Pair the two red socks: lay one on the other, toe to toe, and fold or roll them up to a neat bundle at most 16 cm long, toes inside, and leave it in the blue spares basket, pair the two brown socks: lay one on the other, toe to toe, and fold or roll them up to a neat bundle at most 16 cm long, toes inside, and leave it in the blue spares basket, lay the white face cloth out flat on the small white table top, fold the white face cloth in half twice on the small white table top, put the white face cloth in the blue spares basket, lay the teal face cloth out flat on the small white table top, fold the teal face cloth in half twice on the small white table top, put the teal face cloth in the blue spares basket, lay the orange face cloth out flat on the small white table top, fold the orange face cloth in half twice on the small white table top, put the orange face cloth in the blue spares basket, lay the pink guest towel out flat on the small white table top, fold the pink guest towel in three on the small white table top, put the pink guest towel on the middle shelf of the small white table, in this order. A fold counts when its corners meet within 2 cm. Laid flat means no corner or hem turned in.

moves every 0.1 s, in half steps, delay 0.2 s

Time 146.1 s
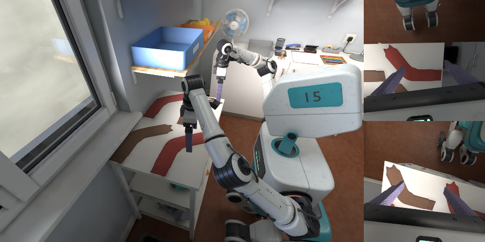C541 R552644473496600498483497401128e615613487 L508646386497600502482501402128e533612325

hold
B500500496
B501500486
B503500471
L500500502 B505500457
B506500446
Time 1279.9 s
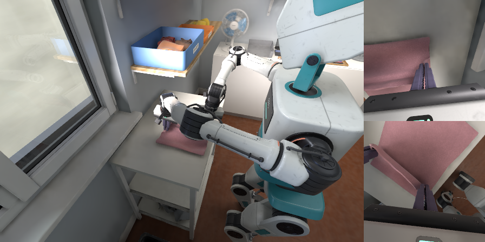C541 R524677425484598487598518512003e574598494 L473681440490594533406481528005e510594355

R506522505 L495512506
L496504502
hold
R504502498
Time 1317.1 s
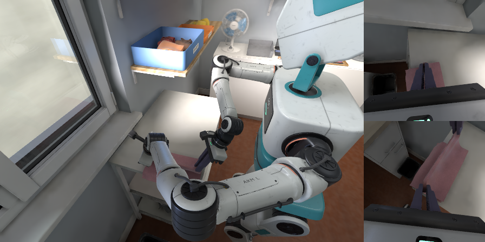C541 R512669366460592499488496599011e541588441 L452670385468585542528466590005e504588290

R498532484 L496536483
R498532484e498514480 L500536486e498512500
R498534486 L497536488
R497532488 L499534490
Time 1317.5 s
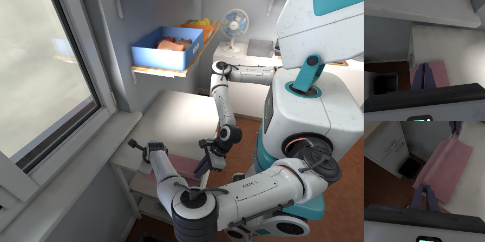C541 R511676362460591499488496599011e540593437 L451677381468585542528466590005e505592288

R499528490 L499528492
R501520494 L499520492
L498512496
hold
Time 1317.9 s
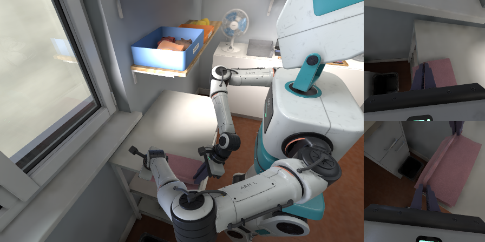C541 R510682359460591498488496599011e540597433 L451684379468585542528466590005e505595288

R500500500
hold
hold
L500500500
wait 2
R500494502 L500494504
R501482508 L501482510
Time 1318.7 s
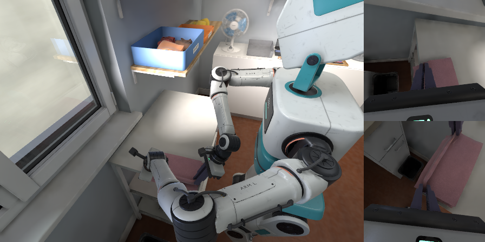C541 R511683359460591498488496599011e540597432 L451685378468585542528466590005e505595287

R502470516500502500500 L502470516
R504462523 L506462523498500502500
R503460525500502500500 L505458527496500504500
R501460526502504500500 L505458529496500504500e493474523
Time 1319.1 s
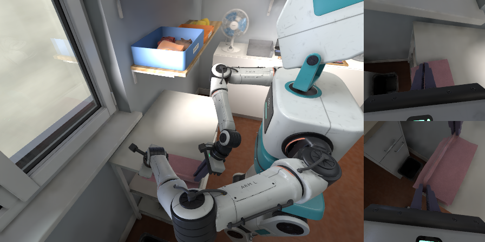C541 R511678361459591498489497599011e540595435 L451680381468585542528466590005e504594288

R501458526500506500500 L505460529496502504500e496470522
R501458524500508500500 L505458529494502503500
R503460526500508500500 L505460531493502505500
R505462531502508500500 L506462535491504505500
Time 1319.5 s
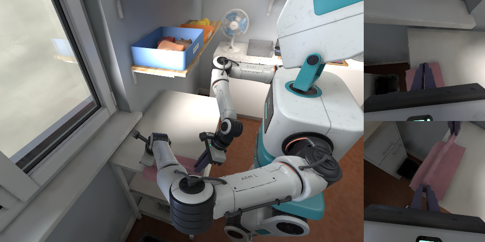C541 R511669367459591500492497600011e541589441 L453671387466585539530471591005e503588292

R509466531502508500500 L506466535491504505500
R507468531500508500500 L507466533491502505500
R507468533500508498500 L507466531491504505500
R508468537500508498500e513474528 L508466535491504505500
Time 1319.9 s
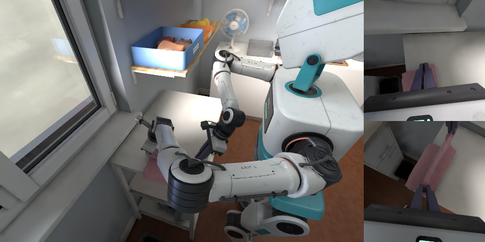C541 R513661374459591503498496600011e543584446 L454663394463586535534477591005e502583299

R508470537500510500500 L508470539489504505500
R510472539500510500500 L508474541489504505500
R510476541500508500500 L507476543491504505500
R511480545502508500500 L509480545491504505500
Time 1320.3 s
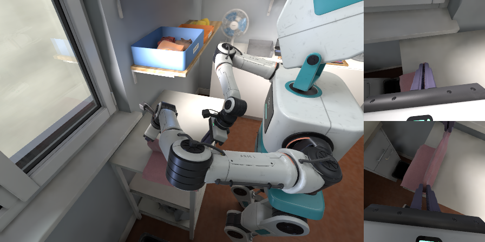C541 R515654382460591505505497600011e545579452 L456656402461587530537485592005e502579308

R511486547502508500500 L511486545491504505500
R511492547500508500500 L511490545491504505500e506488557
R511496547500508498500 L511494545492502503500e508490557
R513496548500506498500 L511494547494502503500e508498557
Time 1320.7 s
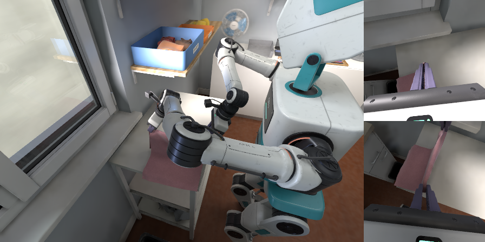C541 R517650392460591507511497599012e549577461 L459652412459588525540492591005e502576319

R513496548500506500500 L511496547494504503500e510500555
R511498545502506500500 L513498550494504501500
R510498539502504500500 L512496541496502502500
R509498529500504500500 L509498529498502502500
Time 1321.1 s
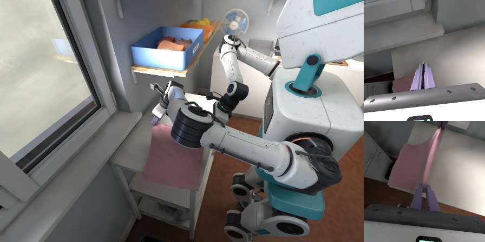C541 R520649402460591509515497599012e555576470 L461651423458588521542498591005e505575332

R506500517 L504498519498502502500
R501500506
hold
hold
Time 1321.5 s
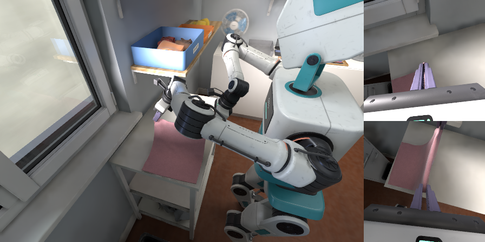C541 R522649408460591510518497598012e559577476 L463651429458588520543500590005e507576340

hold
L502500500
hold
L500500500
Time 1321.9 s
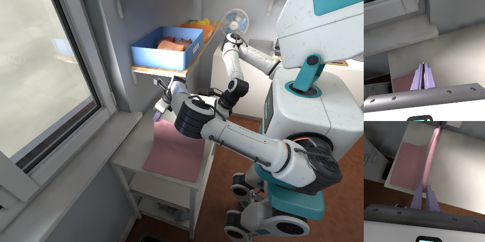C541 R522649408460591510518497598012e559577475 L463651429458588520543500590005e507576340

hold
hold
hold
hold
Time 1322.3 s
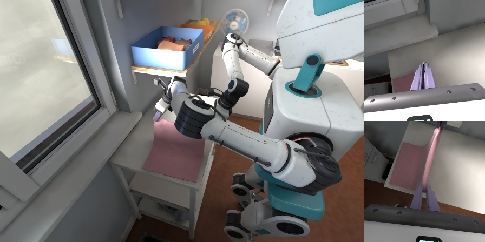C541 R522649408460591510518497598012e559576475 L463651429457588520543500590005e507576340

hold
hold
R499504492 L499506492500500500500
R496510483502498498500 L500510484502498498500
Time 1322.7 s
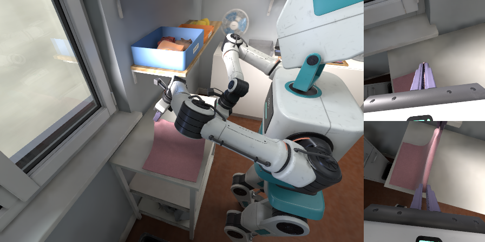C541 R522649408460591510518497598012e559577475 L463651429458588520543500590005e507576340

R492514477e481500474 L497516475
R491516473500498500500e481502474 L493520471504498498500
R491518471e481508474 L493520471504498498500
R489520471e481510474 L493518469504498498500
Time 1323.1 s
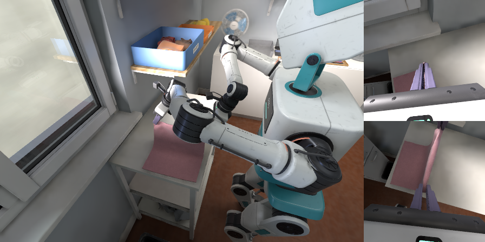C541 R520651404461591511517495598012e556577472 L463653425458588521542498591005e505576337

R489520473500498500500 L491518469504498498500
R491520473 L491518471506498499500
R493520473500496500500 L493520471506498499500
R493522473 L493522467506498497500
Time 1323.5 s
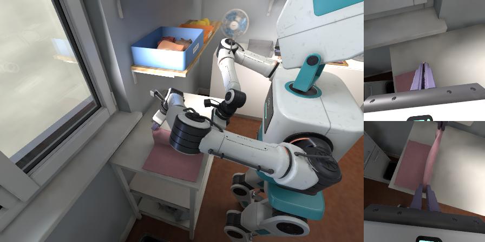C541 R518656397461591510515495599012e550580464 L461658417459588524541494591005e503578327

R493520471 L493522467506498497500
R491518469498498502500 L491520469506498497500
R493516469498496502500 L491518469506496497500
R493514469500496500500 L491516467508496497500
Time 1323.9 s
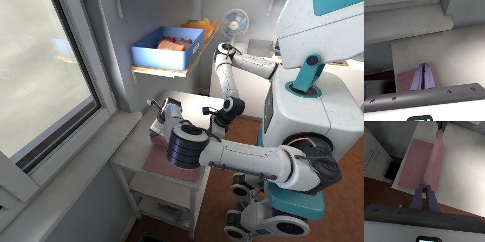C541 R516660391461591510514495599012e547582459 L459662411460587528539489591005e502580321

R491512469500496500500 L492514465509496495500
R491514469 L489512467509496495500e500508464
R493516469500496500500 L489512469509496495500e502504464
R495516469 L489514469509496495500
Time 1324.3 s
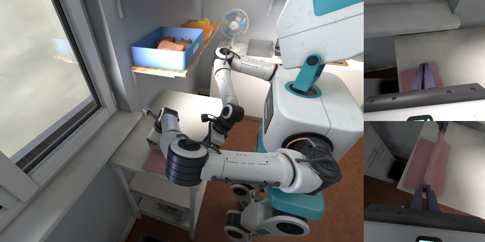C541 R514663384460591508511496599012e545585453 L457665404462587532536482592005e501583312

R495516469500496500500 L491516471509498495500
R493518471 L493520473509498495500
R495520473498496500500 L493524473509496495500
R497522475 L493526473507496495500
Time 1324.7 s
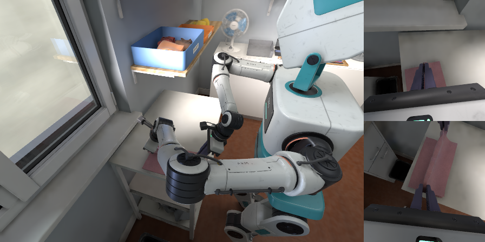C541 R513667378460592508508495600011e542587447 L455669397464586536533476591005e501585304

R496526479500498502500 L495528475507498495500
R496528479500498502500 L496530477506498497500
R494528479500498500500 L494530479504498496500
R496530479 L496532483504498496500
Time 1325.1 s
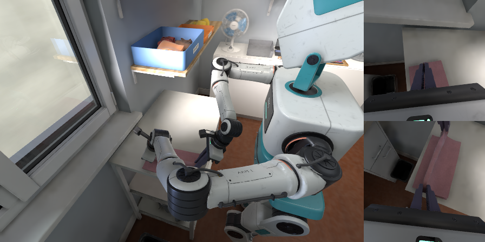C541 R512673373460591507507496600011e541591442 L453674391467585540530470590005e502589298

R496530479500498500500 L496532481504498496500
R494528479 L498532478
R496524483 L498524482
R499518490 L497518490
